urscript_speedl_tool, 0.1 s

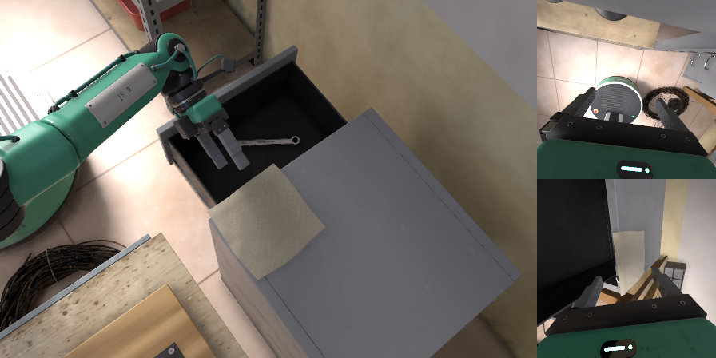R -24 811 333, 54 52 -66, 40 -85 -34, 90. L -407 649 859, 0 100 0, 60 0 -80, 110. Camera 1035, 5 94 35, 100 -6 0

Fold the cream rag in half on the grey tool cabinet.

speedl(in_tool([0.003, -0.034, 0.031, -0.10, -0.12, 0.31]), a=5) # right
rq_move(46) # right
speedl(in_tool([0.000, 0.000, 0.000, 0.00, 0.00, 0.00]), a=5) # left
rq_move(0) # left
